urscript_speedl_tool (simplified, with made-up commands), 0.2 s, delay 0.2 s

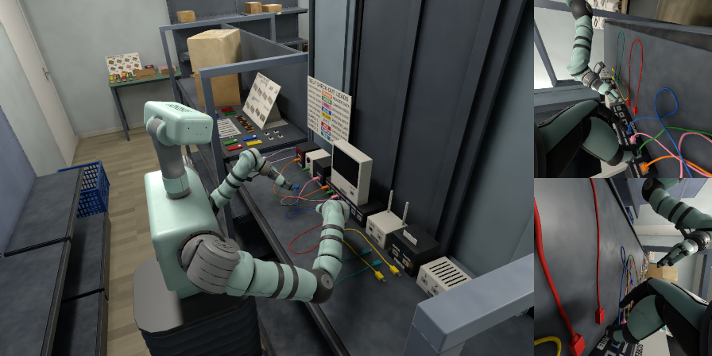R 192 823 1011, 49 71 51, -72 0 69, 20, tips 13 17 105, 13 62 106, 6 37 62. L 39 765 1137, 56 72 41, -58 -1 82, 14, tips 13 -21 104, 13 -58 105, 5 -37 62. Base. Camera 882, -4 53 85, 100 7 0

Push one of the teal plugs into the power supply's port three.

right: speedl(in_tool([-0.002, 0.005, 0.003, 0.00, 0.00, 0.00]), a=5)
right: rq_move(191)
right: set_thumb([0.000, 0.000, 0.000])
right: set_index([0.000, 0.000, 0.000])
right: set_middle([0.000, 0.000, 0.000])
left: speedl(in_tool([0.000, 0.006, 0.003, 0.00, 0.00, 0.00]), a=5)
left: rq_move(209)
left: set_thumb([0.000, 0.000, 0.000])
left: set_index([0.000, 0.000, 0.000])
left: set_middle([0.000, 0.000, 0.000])
set_base([0.004, -0.008, 0.00])
